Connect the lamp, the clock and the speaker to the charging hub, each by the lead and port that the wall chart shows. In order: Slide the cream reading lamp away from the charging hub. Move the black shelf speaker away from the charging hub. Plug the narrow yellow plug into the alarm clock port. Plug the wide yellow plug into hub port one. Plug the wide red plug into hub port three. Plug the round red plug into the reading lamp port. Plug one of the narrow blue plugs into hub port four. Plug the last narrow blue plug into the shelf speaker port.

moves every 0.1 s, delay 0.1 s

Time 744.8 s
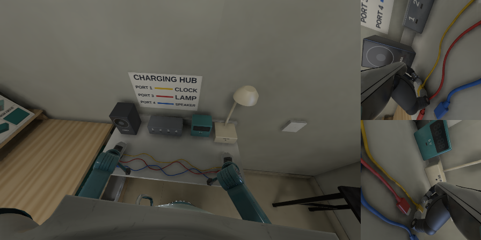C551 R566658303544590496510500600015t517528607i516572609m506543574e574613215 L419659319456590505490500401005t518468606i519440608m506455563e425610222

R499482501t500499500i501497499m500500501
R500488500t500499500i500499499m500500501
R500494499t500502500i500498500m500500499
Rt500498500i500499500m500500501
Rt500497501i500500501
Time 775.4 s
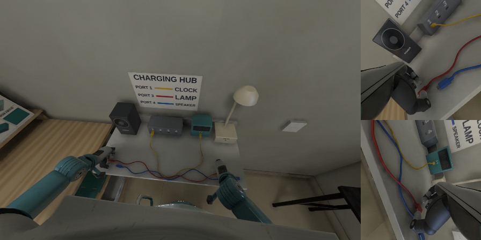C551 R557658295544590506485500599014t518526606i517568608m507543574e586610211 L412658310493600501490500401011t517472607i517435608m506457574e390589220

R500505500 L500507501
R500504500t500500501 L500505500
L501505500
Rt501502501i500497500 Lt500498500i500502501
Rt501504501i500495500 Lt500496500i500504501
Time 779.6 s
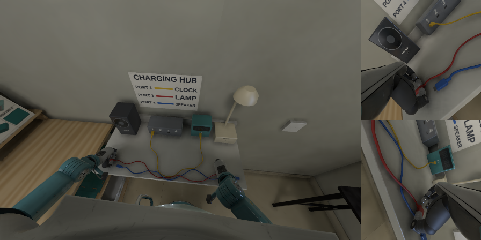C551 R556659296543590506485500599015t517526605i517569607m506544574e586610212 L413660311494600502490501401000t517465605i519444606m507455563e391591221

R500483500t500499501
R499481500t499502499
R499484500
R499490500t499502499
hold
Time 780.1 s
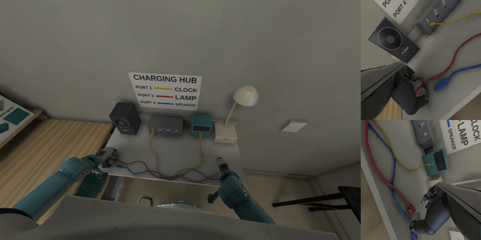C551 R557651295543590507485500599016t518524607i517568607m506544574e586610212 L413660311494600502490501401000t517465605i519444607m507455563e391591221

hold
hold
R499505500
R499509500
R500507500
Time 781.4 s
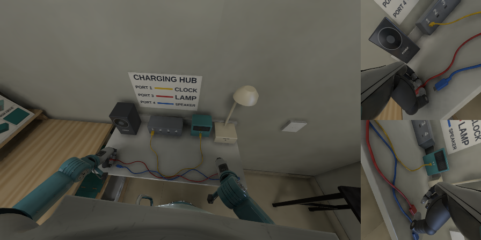C551 R556653295543590507485500599016t517525606i517568607m506544574e586610211 L413660311494600502490501401000t517465605i519444607m507455563e391591221

R499510500
R500512500
R500511501
R499509500
R499507501
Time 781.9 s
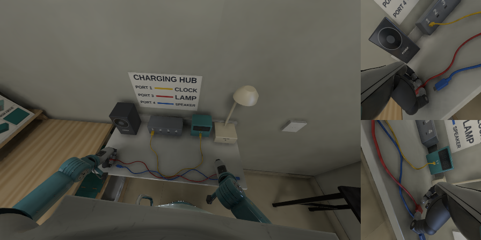C551 R556658295544590506485500599016t517525606i517568607m506544574e585610211 L413660311494600502490501401000t517465605i519444607m507455563e391591221

R499505500
R500504500
Rt502502501i500498500
Rt502499501i501495500
hold
Ri501495500
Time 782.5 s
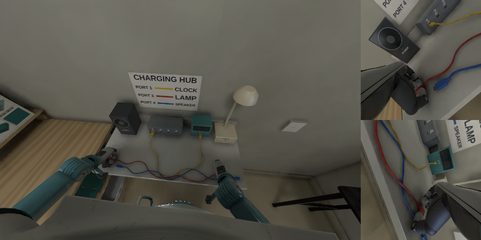C551 R556659295543590506485500599015t515526605i517566607m506544574e585610211 L413660311494600502490501401000t517465605i519444607m507455563e391591221

Ri500495500
Ri500495500
Ri500495500
Ri501495500
Ri500495500
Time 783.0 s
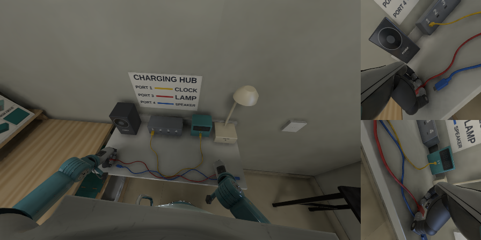C551 R556659295543590506485500599011t515525605i518559608m506544574e585610211 L413660311494600502490501401000t517465605i519444607m507455563e391591221

Ri500495500
Ri500495500
Ri500499500
R500504500t502506499i501495497m500500498
Rt502512497i502490494m500500497
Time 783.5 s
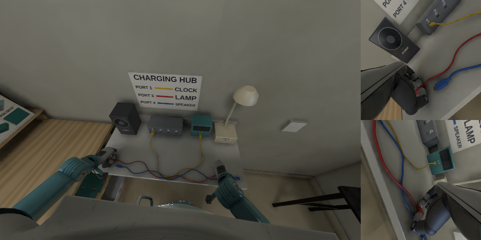C551 R556659295543590507485500599009t516525606i519554608m506544574e585610212 L413660311494600502490501401000t517465605i519444607m507455563e391591221

Rt503516495i503487491m500500497
Rt503515494i503485491m500500497
Rt503515492i503483489m500500497
Rt503515492i504481489m500500497
Rt503515491i504481488m500500497
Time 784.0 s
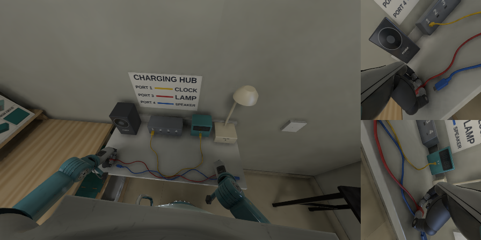C551 R556659295543590507485500599006t516530608i518557610m506544570e585610212 L413660312494600502490501401000t517465605i519444607m507455563e391591221

hold
Rt503516491m500500497
hold
Ri504480487m500500497 Lt501496499i501505498
hold
hold
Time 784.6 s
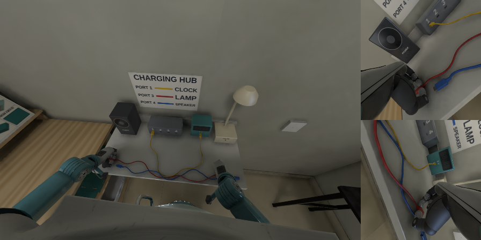C551 R556659295543590507485500599005t516530608i519557610m506544565e585610212 L413660312494600502490501401000t517465605i519444607m507455563e391591221

Rm500501498
Rt503514492i504483489m500501500
Rt502507496i501494494m500500504
Rt501499498i499507498m500499509
Rt501496498i499511498m500499506
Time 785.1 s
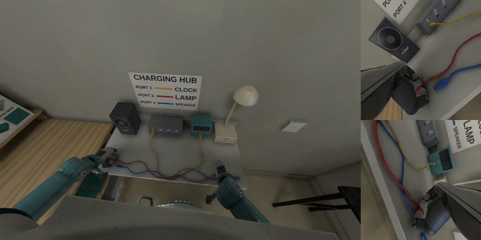C551 R556659295543590507485500599006t516530608i518557610m506544564e585610212 L413660312494600502490501401000t518465606i519444606m507455563e391591221

Rt502494500i499511499
Rt502494501i499509499m500500502
Rt503495502i499506500m500500504
hold
R501501499t503496502i500499500
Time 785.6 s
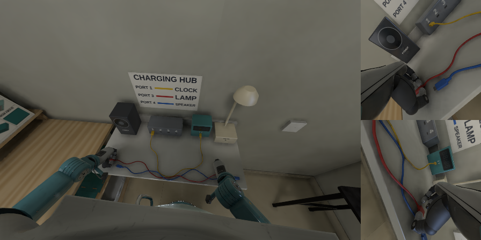C551 R556659296543590507485500599016t515526605i517570607m506543572e585610212 L413660311494600502490501401000t518465606i519444606m507455563e391591221

R501497499t503497502i500497500
R501491499t503497502e505499502
R500485500t502498502
R500483501t499501500
R501485501t498502499
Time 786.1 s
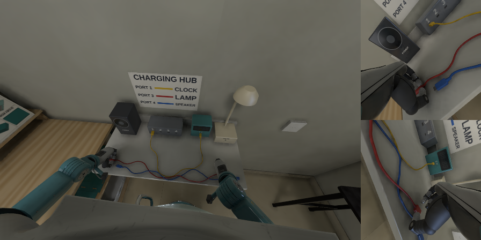C551 R556656295543590506485500599018t519523607i517569607m506543574e586610212 L413660311493600502490501401000t518465606i519444606m507455563e391591221

R501490500t498503499
R500495500
hold
hold
R499505500
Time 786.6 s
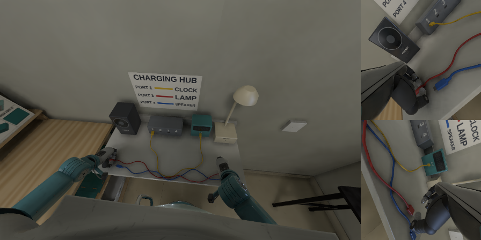C551 R556651295543590506485500599015t517526607i517568607m506543574e586610212 L413660311493600502490501401000t518465606i519444606m507455563e391591221

R500508500
R500506500
hold
hold
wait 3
R500504500
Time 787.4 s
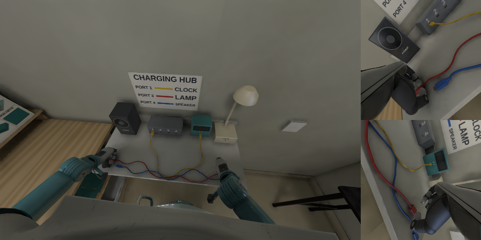C551 R556653295543590506485500599015t517526607i517568607m506543574e586610212 L413660311493600502490501401000t518465606i519444606m507455563e391591221

R499507500
R500509500500499500500
R500511499
R500510500
R500509500
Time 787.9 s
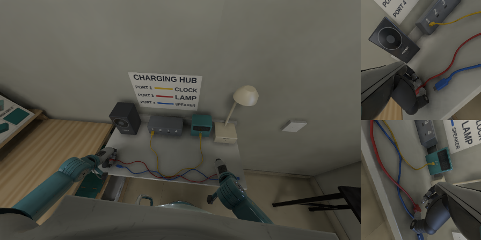C551 R556657295543590507484500599015t517526607i517568607m506543574e586610212 L413660311493600502490501401000t518465606i519444606m507455563e391591221

R500506500
R500505500
R500505500
hold
Rt502503501i500496501
R501503500
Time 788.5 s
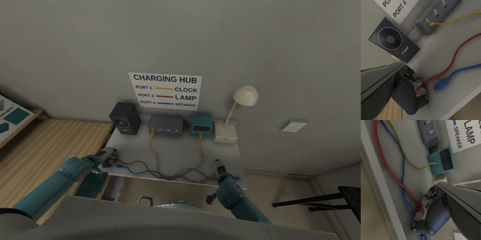C551 R556659295543590507484500599015t515526605i517568607m506543574e586610212 L413660311494600502490501401000t518465606i519444606m507455563e391591221

Rt502499501i501495500
Ri501495500
Ri501495500
Ri500495500
Ri500495500
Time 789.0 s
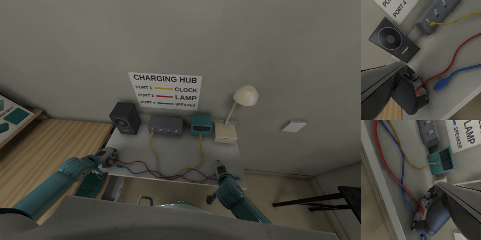C551 R556659295543590507484500599012t515526606i518562608m506543574e586610212 L413660311494600502490501401000t518465606i519444606m507455563e391591221

Ri500495500
Ri501495500
Ri501495500
Ri501495500
Rt501503500i500498499
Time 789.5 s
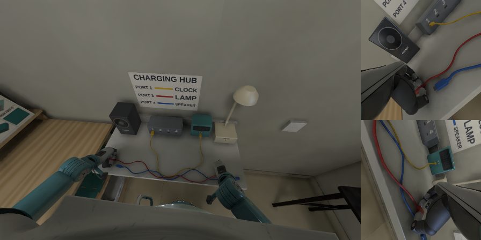C551 R556659295543590507484500599009t516525606i519555608m506543574e586610212 L413660311494600502490501401000t518465606i519444606m507455563e391591221

Rt502509498i501493496m500500497
Rt502515495i502488492
Rt503515494i503485491m500500497
Rt503515493i503483490m500500497
Rt503515492i503482489m500500497
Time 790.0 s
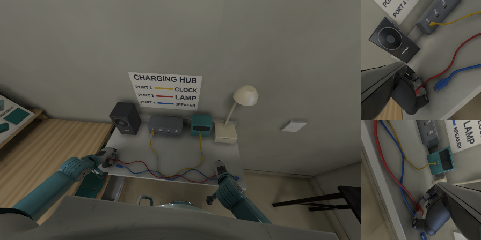C551 R556659295543590507484500599006t516530607i519557609m506544571e586610212 L413660311494600502490501401000t518465606i519444606m507455563e391591221

Ri503481488m500500497
hold
Rt503515491m500500497
hold
hold
Rm500500497
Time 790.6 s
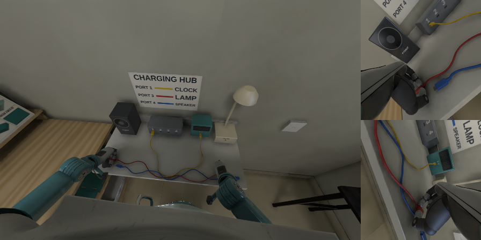C551 R556659295543590507484500599005t516530608i519557610m506544566e586610212 L413660311494600502490501401000t518465606i519444606m507455563e391591221

Rt503515492i503482489
Rt502511495i502487492m500500501
Rt502503497i500501496m500500506
Rt501496499i499510498m500501508
Rt501494500i499511498m500500507
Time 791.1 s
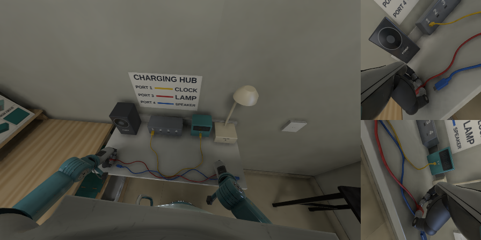C551 R556659295543590507484500599005t516531607i518559609m506543568e586610212 L413660311494600502490501401000t518465606i519444606m507455563e391591221

Rt502493502i499510499m500500505
Rt502495501i499504500
Rt503495501
Ri500499500
R500499498i500499500
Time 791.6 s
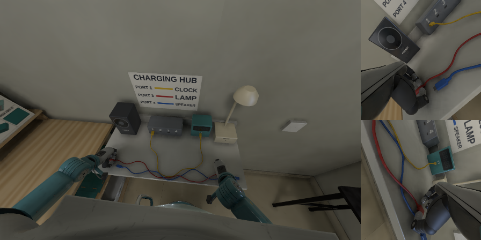C551 R556659296543590507484500599015t516526605i517569608m506544574e586610212 L413660311493600502490501401000t518465606i519444606m507455563e391591221

R500494498
R500487499t502497502
R501481500t500501501
R500482500t499502500
R500487501t499503499
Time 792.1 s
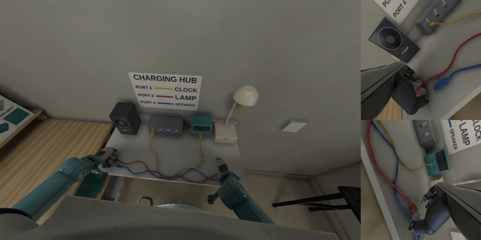C551 R557653295543590507484500599018t518523607i517568607m506544574e586610211 L413660311493600502490501401000t518465606i519444606m507455563e391591221

R500493501t499502499
hold
hold
Lt500495498
hold
R499503500
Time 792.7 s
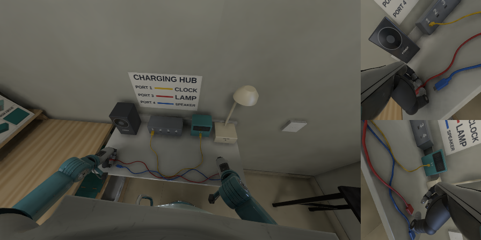C551 R557650295543590507484500599015t517526606i517568607m506544574e586610212 L413660311493600502490501401000t518465606i519444606m507455563e391591221

R499508501
R499509501
hold
R500501500
hold
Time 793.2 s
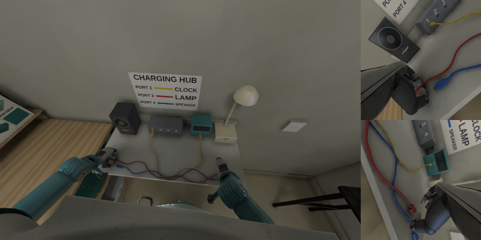C551 R556653295543590507484500599015t517526606i517568607m506544574e586610212 L413660311493600502490501401000t517465606i519444606m507455563e391591221

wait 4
R500503500
R500507500
R499510500500499500500
R499512499
R499511499
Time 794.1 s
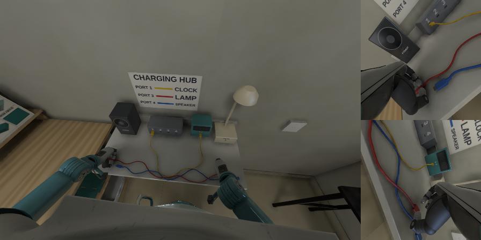C551 R556656295543590507483500599015t517526606i517568607m506544574e586610211 L413660311493600502490501401000t517465606i519444606m507455563e391591221

R499510499e502499502
R500507500e503499502
R501506500
hold
Rt501499502i500497500
Ri500495500
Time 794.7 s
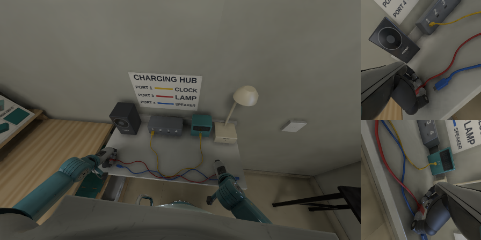C551 R556659295543590507483500599015t516526605i517568607m506544574e586610212 L413660311494600502490501401000t517465606i519444606m507455563e391591221

hold
Ri500495500
Rt501499501i500495500
hold
Ri500496500
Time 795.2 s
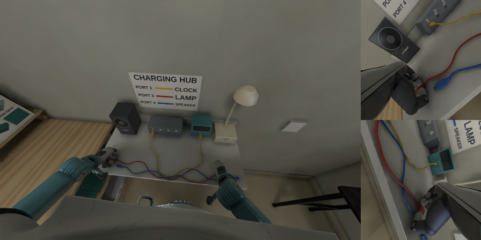C551 R556659295543590507483500599012t516526605i518561607m507544574e586610212 L413660311494600502490501401000t517465606i519444606m507455563e391591221

Ri500496500
Ri500496501
Ri500496501
Ri500496501
Ri500495500
Rt501499501
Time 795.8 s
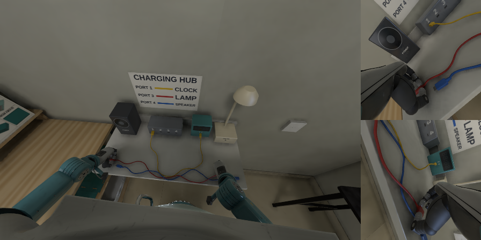C551 R556659295543590507483500599010t516525605i519556608m507544574e586610212 L413660311494600502490501401000t517465606i519444606m507455563e391591221

Rt501503501i500498499
Rt502509499i502493496m500500497
Rt502514496i502488492
Rt503515495i503485491m500500497
Rt502514493i502483490m500500497
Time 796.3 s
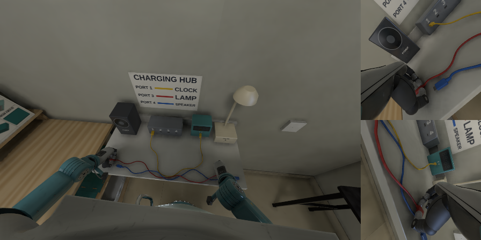C551 R556659295543590507483500599006t517529607i520556609m507544572e587610212 L413660312494600502490501401000t517465606i519444606m507455563e391591221

Rt502514492i502482489m500500497
Rt503515492m500500497
Ri504481488m500500497
hold
Rt503515491i504480488m500500497
hold
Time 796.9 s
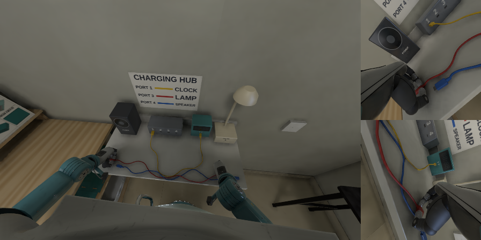C551 R556659295543590508483500598005t516530608i518557610m507544567e587610212 L413660312494600502490501401000t517465606i519444606m507455563e391591221

Rt503513492i504483489
Rt502507495i501494494m500500503
Rt501499499i499507498m500499507
Rt501495499i499511498m500500509
Ri499511499m500498504 Li500504499
Rt502494501i499509500m500500502
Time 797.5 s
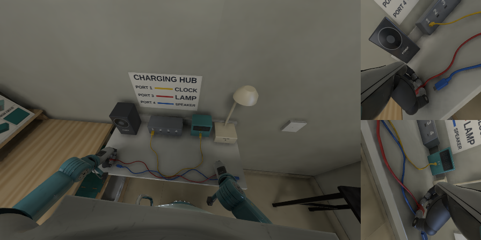C551 R556659295543590507483500598007t515530605i518562607m507543571e587609212 L413660311494600502490501401000t517465606i519444606m507455563e391591221

Rt503495502i499506500m500501501
hold
R501502499
R501497499t504496503i500500501
R501491500t503496504i500497501
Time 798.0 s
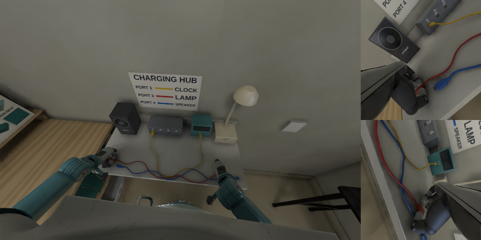C551 R556659295543590507483500599016t516526605i517572607m507544574e586610212 L413660311494600502490501401000t517465606i519444606m507455563e391591221

R501484501t502497503
R500482501t499501500i500497500
R500485501t498503499
R499491501t498503498
R499496500
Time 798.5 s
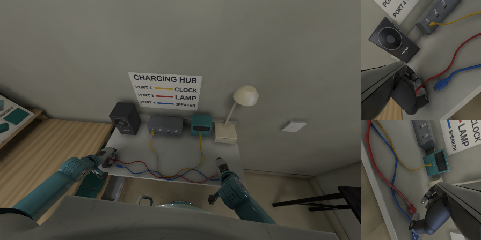C551 R557652295543590507483500599017t518524608i517569608m507544574e587609212 L413660311494600502490501401000t517465606i519444606m507455563e391591221

R499499500
hold
hold
R501503501500499500500
R501508500500498500500
R501514499500497500500
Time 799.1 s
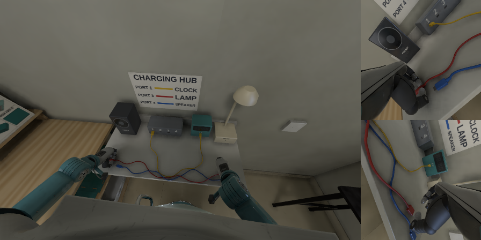C551 R557652295543590508483500598015t517526606i517568608m507544574e587609212 L413660311494600502490501401000t517465606i519444606m507455563e391591221

R501517498500497500500
R501515500500498500500
R500511501
R499507501
R499505499
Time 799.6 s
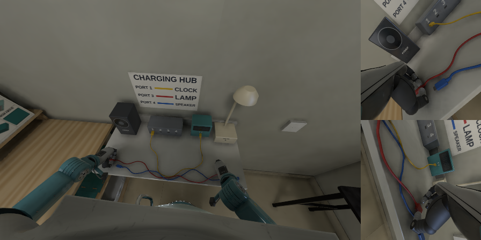C551 R557659295543590509479500598015t517526606i517568608m507544574e588609211 L413660311494600502490501401000t517465606i519444606m507455563e391591221

hold
Rt502500501
Rt502501501i500497500
Rt502503501i500495500
Rt502504501
Ri500495500
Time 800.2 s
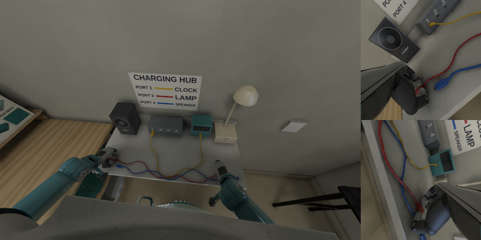C551 R557659295543590509479500598014t515526605i517566608m507544574e588609211 L413660311494600502490501401000t517465606i519444606m507455563e391591221

Rt502499501i501495500
Ri501495500
Ri501495500
Ri501495500
Ri500495500
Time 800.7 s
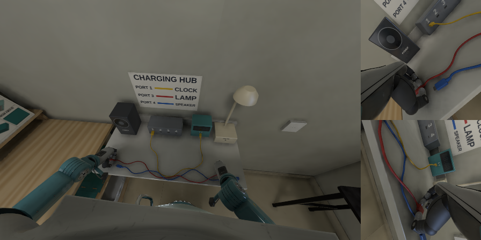C551 R557659295543590509479500598010t515526606i519559608m507544574e588609211 L413660311494600502490501401000t517465606i519444606m507455563e391591221

Ri500495500
Rt502502500i500498499
Rt502509498i501493496m500500498
Rt503515495i503488492m500500497
Rt503516494i503486491m500500497
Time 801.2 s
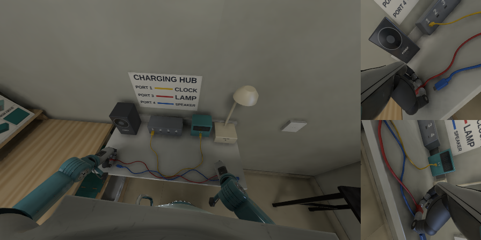C551 R557659295543590509479500598007t515527606i519556608m507544573e588609211 L413660311494600502490501401000t517465606i519444606m507455563e391591221

R501504502t503515493i503484490m500500497
R501502503t504515492i504482489m500500497
R500500505m500500497
R499500509
R497501511t503516491i504481488m500500497
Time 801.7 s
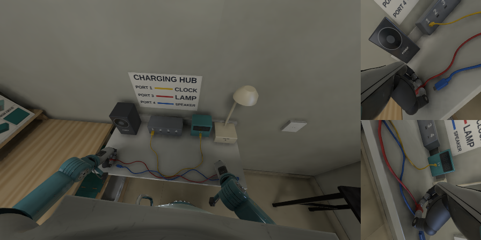C551 R557658295543590509479500598005t516531608i518557610m507544569e588609212 L413660311494600502490501401000t517465606i519444606m507455563e391591221

R496502512
R497504511t502516492i504482489
Rt502512494i503487491m500500501
Rt502504496i501499496m499500505
Rt501498499i499508498m499499507
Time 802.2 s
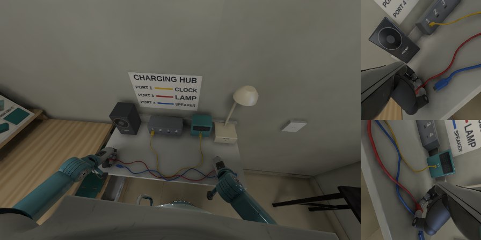C551 R555659300543590509479500598005t516531608i518557610m507544566e586610216 L413660311494600502489501401000t517465606i519444606m507455563e391591221

Rt501496499i499509498m500500505
Ri499508499m500499503
Rt502496500i500503499m500500502
Rt502497501
Rt502497501i500499500
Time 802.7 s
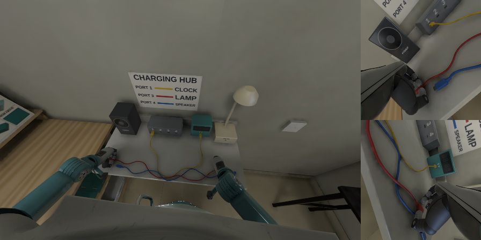C551 R555659301543590509479500598011t516529605i517567607m506543573e586610215 L413660311494600502490501401000t517465606i519444606m507455563e391591221

Rt502497502
hold
R500504499
R500506499
Rt503498502
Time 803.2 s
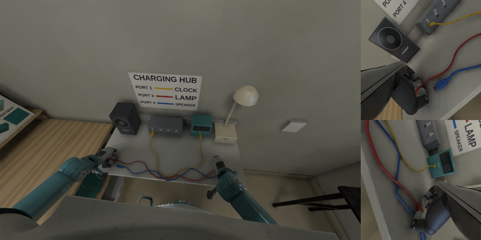C551 R556659301543590510479500598012t517528605i517567607m506543574e586610216 L413660311494600502490501401000t517465606i519444606m507455563e391591221

Rt502500502i500498500
Rt502503501i501495500
Rt502503501
Rt502504501i501495500
Rt501498501i500496500
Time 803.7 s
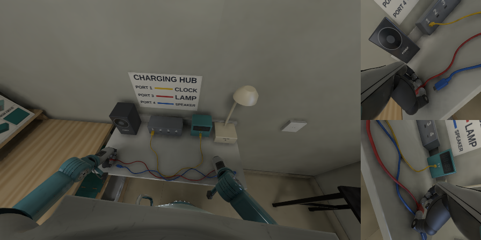C551 R555659301543590509479500598009t516529605i518563607m506543574e586611216 L413660311494600502490501401000t517465606i519444606m507455563e391591221

Ri500496500
Ri500496500
Ri501496501
Ri501496501
Rt502501501i500498499
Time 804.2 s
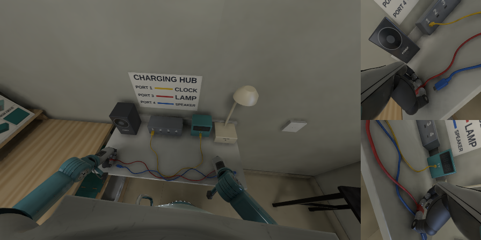C551 R555659301543590509479500598008t515528605i518558607m506543574e586610216 L413660311494600502490501401000t517465606i519444606m507455563e391591221

Rt502508499i501493496m500501498
Rt503514496i502489493m500500497
Rt503514495i503486492m500500497
Rt503514494m500500497
Rt503514493i503484490m500500497
